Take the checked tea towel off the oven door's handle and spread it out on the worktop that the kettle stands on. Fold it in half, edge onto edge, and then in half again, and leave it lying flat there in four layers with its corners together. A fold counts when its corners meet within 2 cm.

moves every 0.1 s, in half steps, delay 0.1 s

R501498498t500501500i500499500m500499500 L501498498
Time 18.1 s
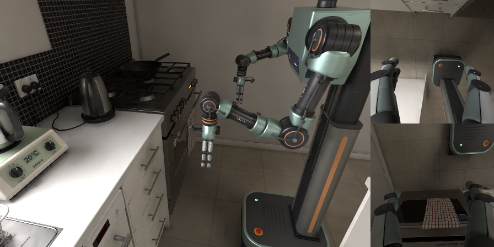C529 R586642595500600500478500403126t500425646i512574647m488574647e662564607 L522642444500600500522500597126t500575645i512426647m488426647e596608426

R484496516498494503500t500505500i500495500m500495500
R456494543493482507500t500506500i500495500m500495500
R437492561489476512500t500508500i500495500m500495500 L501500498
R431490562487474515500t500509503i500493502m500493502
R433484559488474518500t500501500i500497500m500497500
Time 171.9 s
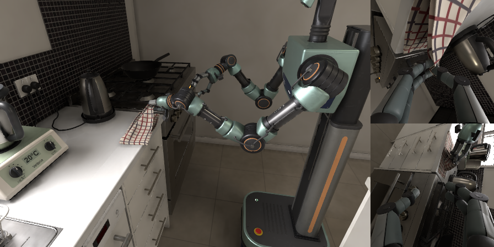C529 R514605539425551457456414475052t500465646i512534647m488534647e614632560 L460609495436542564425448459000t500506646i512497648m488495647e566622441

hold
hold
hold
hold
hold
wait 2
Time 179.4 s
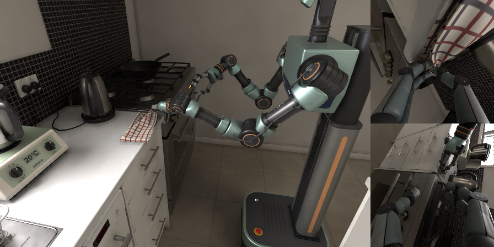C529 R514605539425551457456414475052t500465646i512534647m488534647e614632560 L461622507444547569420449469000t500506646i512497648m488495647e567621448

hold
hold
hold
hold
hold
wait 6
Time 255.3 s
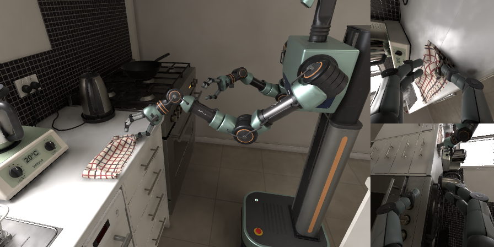C529 R527611540416526452477403487052t500465646i512534647m488534647e648629575 L440620452421556475553583517036t500527646i512474646m488474647e558614446

L466500482
L470500487500502500500
L477498491
L487496494
L497496498502502501500
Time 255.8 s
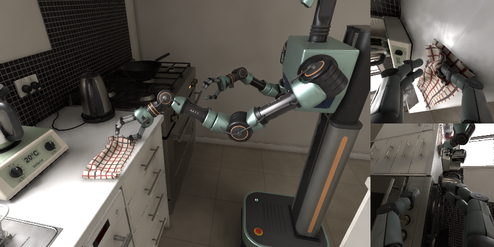C529 R527611540416526452477403487052t500465646i512534647m488534647e648629575 L432620449421556475553583517036t500527646i512474646m488474647e552610443

hold
hold
L510498500
L518498502
L526496508500502500500
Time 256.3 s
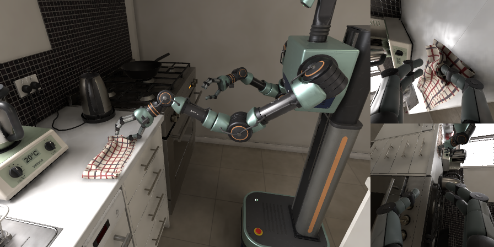C529 R527611540416526452477404487052t500465646i512534647m488534647e648629575 L434620449421556476553583517036t500527646i512474646m488474647e554611443

L529492510500504500500
L529494508500504500500
L524494504500504500500
L515498503
hold
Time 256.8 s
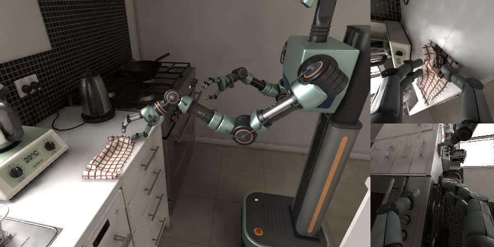C529 R527611540416526452477403487052t500465646i512534647m488534647e648629575 L440619452420556479554583515036t500527646i512474646m488474647e558615445

hold
hold
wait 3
L503494502
L504492508503498499500
L505490511508496496500
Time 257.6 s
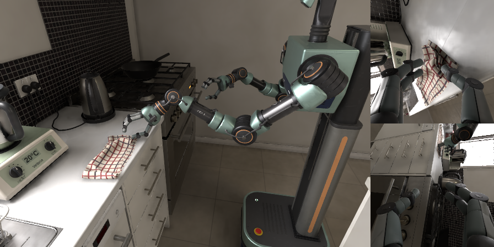C529 R527611540416526452477403487052t500465646i512534647m488534647e648629575 L440619453420556479554583516036t500527646i512474646m488474647e558615446

L503488509515494493500t500498500i500502500m500502500
L500484507520490492500t500495499i500503500m500503499
L498486503521488490500t500496500m500504500
L497490501525488488500t500495498i500503499m500504499
L497496498525488488500t500488496i500509497m500510497
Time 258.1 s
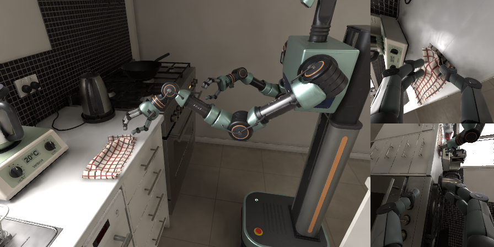C529 R527611540416526452477403487052t500465646i512534647m488534647e648629575 L440616455427566483558574535028t500522645i512477646m488478646e553609445

L495496497525486488500t500499500i500501500m500501500
L495496497525486488500t500494498i500505499m500505499
L497498498527486489500t500502503i500499502m500499502
L498498496527488489500t500499502i500502501m500502501
L499498497525488488500t500500502i500502501m500502501
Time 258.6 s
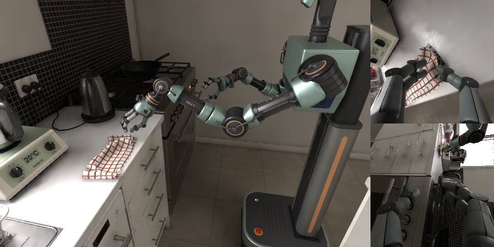C529 R527611540416526452477403487052t500465646i512534647m488534647e648629575 L438616455436576491559557557018t500517645i512481646m488482646e547603442

L499498497526486486500i500504500m500503500
L499498497525486488500t500495498i500503499m500503499
L499498497524488490500t500490496i500507498m500507498
L501500496521490490500t500499500i500501500m500501500
L499498494520490492500t500498500i500502500m500502500
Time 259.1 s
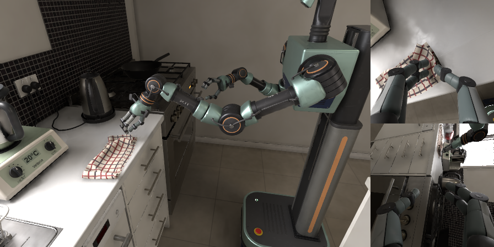C529 R527611540416526452477403487052t500465646i512534647m488534647e648629575 L438617454445584502557536574005t500510643i512487645m488488645e542598437

L501498496513494495500t500505502i500498501m500498501
Li500499501m500498501
Lt500504501
hold
L502498501
L501504503
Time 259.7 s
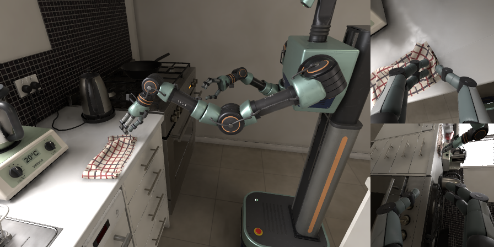C529 R527611540416526452477403487052t500465646i512534647m488534647e648629575 L438617454447585505555530578012t500515645i512486646m488486646e541597436

L501512506
L501518506
L501520503
L500518500
L501516498
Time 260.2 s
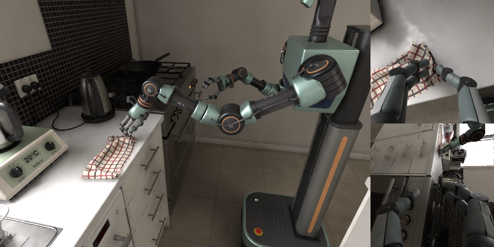C529 R527611540416526452477403487052t500465646i512534647m488534647e648629575 L437621455447585505555530578012t500515645i512486647m488486646e542598437

L502510497
L502506497
L502502494
L501500491
L500498490
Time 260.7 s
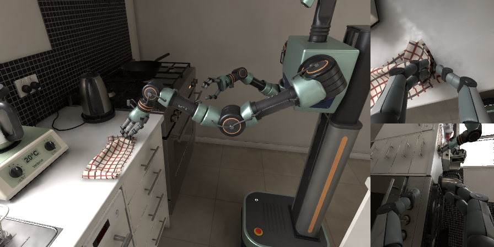C529 R527611540416526452477403487052t500465646i512534647m488534647e648629575 L437624455447585505555530578012t500515645i512486647m488486646e542599436

L500498490
hold
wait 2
Lm500501500
L501498498t500497499i500503499m500503499
L501500498t500489496i500509497m500509497
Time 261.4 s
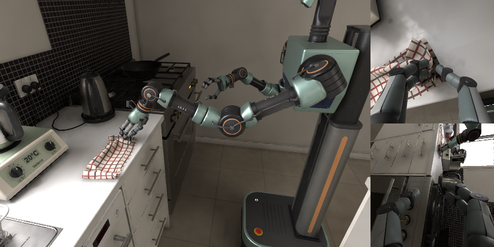C529 R527611540416526452477403487052t500465646i512534647m488534647e648629575 L437624453447585505555530578011t500515645i512486646m488487646e542599435

L502500497t500479490i500517493m500516493
Lt500473484i500522489m500522489
L502498497
Lm500519491
Lt500479487i500516492
L501498498
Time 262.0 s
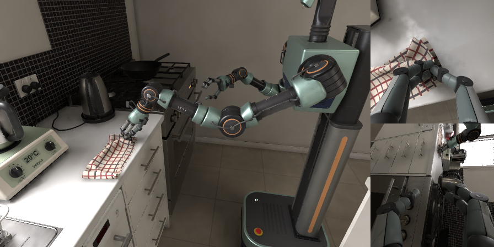C529 R527611540416526452477403487052t500465646i512534647m488534647e648629575 L437624453447585505555530578000t500505642i512496643m488493644e542599435

Li500516492m500519490
L501496498t500478487
L502490497i500517491
L502486497t500478486
L501478496m500520490
L502472494
L501468491
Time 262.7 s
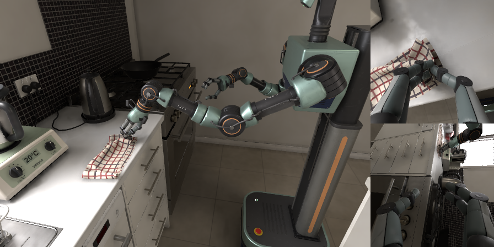C529 R527611540416526452477403487052t500465646i512534647m488534647e648629575 L437621452447585505555530578000t500505642i512496643m488493645e541598434

L501468488
L499474487
L500480490
hold
hold
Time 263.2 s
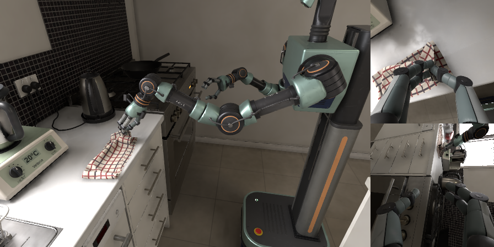C529 R527611540416526452477403487052t500465646i512534647m488534647e648629575 L436615450447585505555530578000t500505642i512496643m488493645e540595433

hold
hold
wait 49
L500488490499498502500
L496480478499494504500
L494474467501490506500
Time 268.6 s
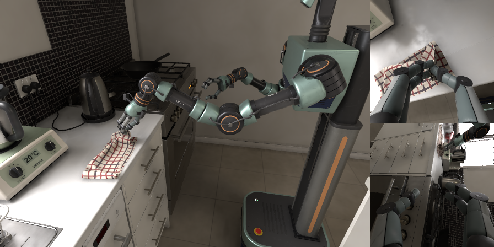C529 R527611540416526452477403487052t500465646i512534647m488534647e648629575 L436613448446584504554531579000t500505642i512496643m488493645e540595433

L494470459503488507500
L492464456502488508500
L492460451502486511500
L491458450502484511500
L490454447502484511500t500480487i500512494m500521489
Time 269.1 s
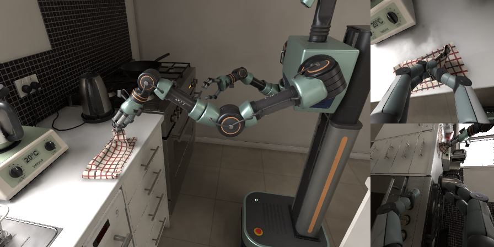C529 R527611540416526452477403487052t500465646i512534647m488534647e648629575 L432603435439579498539533586000t500503641i512502641m488493645e539594427

L488446446500486510500
L490442444499488509500t500479487
L491440446497492508500
L490436444494494508500
L491436443494494508500i500511494m500522489
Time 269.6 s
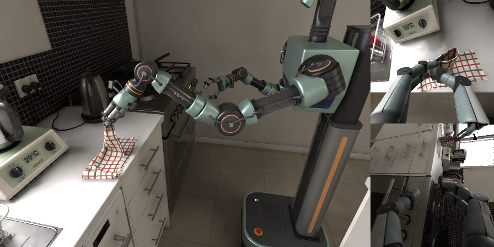C529 R527611540416526452477403487052t500465646i512534647m488534647e648629575 L429589421434574491530537588000t500502641i512502641m488493645e536588421

L490436440494494508500t500479486
L490436437493494510500
L490440433492494509500
L491446428492496509500i500512493
L491454424489498509500
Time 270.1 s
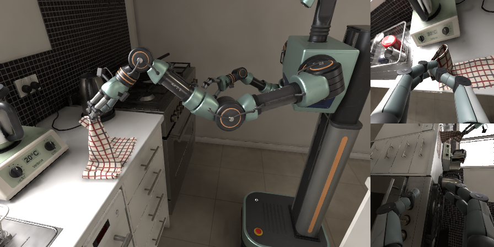C529 R527611540416526452477403487052t500465646i512534647m488534647e648629575 L425573402428567483522546586000t500502641i512503641m488493645e533579414

L491468421487500508500
L490476418487500508500
L490488418487500508500
L491498421487500508500
L492510429488500507500
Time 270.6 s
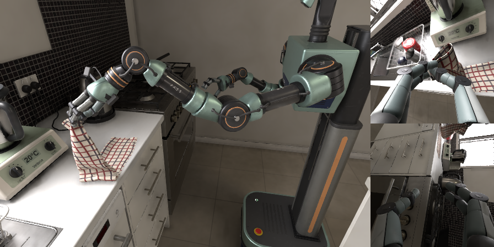C529 R527611539416526452477404487052t500465646i512534647m488534647e648629575 L422569383424561476519556581000t500502641i512503641m488493645e534576404

L493518432488500507500
L493524439489502505500
L494526445492502504500
L494526448492500504500
L496526456492500504500
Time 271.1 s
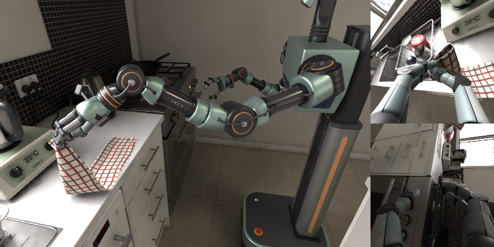C529 R527611539416526452477404487052t500465646i512534647m488534647e648629575 L420575367422555472517563575000t500502641i512503641m488493645e537577397

L498524464492502504500
L499518473493502503500
L501508484
hold
hold
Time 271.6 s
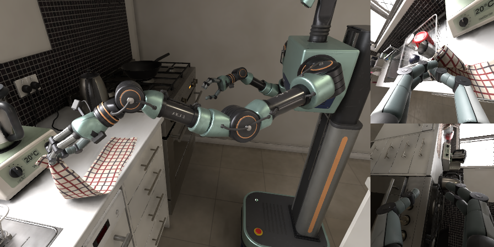C529 R527611539416526452477404487052t500465646i512534647m488534647e648629575 L419580360420553470517567572000t500502641i512503641m488493645e538578394

hold
hold
hold
L503496502
hold
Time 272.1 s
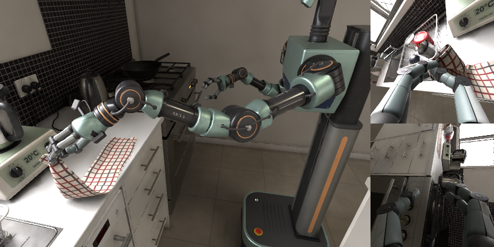C529 R527611539416526452477404487052t500465646i512534647m488534647e648629575 L419580360420553470517567572000t500502641i512503641m488493645e538578394

L503498502
hold
hold
hold
hold
